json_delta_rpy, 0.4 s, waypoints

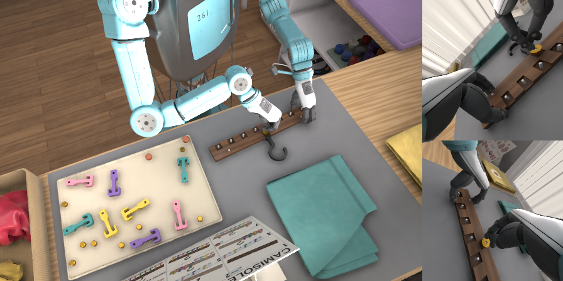R 435 -94 52, 0 0 -100, 98 20 0, 0, tips 16 58 118, 24 55 126, 5 43 119. L 487 43 17, 0 0 -100, -88 47 0, 49, tips 20 -14 124, 20 -79 125, 4 -78 125. Base. Camera 651 -587 880, -34 35 -87, 77 63 -5

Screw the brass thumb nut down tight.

{"right": {"position": {"x": 0.3, "y": 0.1, "z": -0.1}, "grip": 1.00, "thumb": {"thumb_x": -1.1, "thumb_y": -70.6, "thumb_z": 4.9}, "index": {"index_x": -3.0, "index_y": 51.1, "index_z": -1.5}, "middle": {"middle_x": -1.4, "middle_y": 63.8, "middle_z": 5.6}}, "left": {"position": {"x": -0.1, "y": 0.0, "z": -0.2}, "rotation": {"roll": 0.0, "pitch": 0.0, "yaw": -0.1}, "grip": 0.36, "thumb": {"thumb_x": -2.1, "thumb_y": -35.0, "thumb_z": -9.0}, "index": {"index_x": 0.4, "index_y": 23.5, "index_z": -4.8}, "middle": {"middle_x": 0.4, "middle_y": 9.9, "middle_z": -2.1}}}
